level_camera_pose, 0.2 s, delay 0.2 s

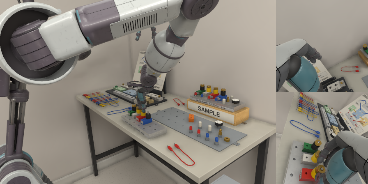R -1 424 1096, 0 100 6, -15 -6 99, 26, tips 21 35 153, 33 81 154, 9 81 154. L 49 47 1352, 1 100 0, -79 0 -62, 119, tips 22 14 152, 30 -130 154, 6 -130 154. Camera 1372, -2 29 96, 100 7 0
R500606524500600506485494599026t500500500i500500500m500500500 L512512588501600500421500438119t500500500i500500500m500500500

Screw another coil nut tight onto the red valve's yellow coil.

R500606524500600507491493599018t500503500i500496500m500494500 L513512588500600500421500438119
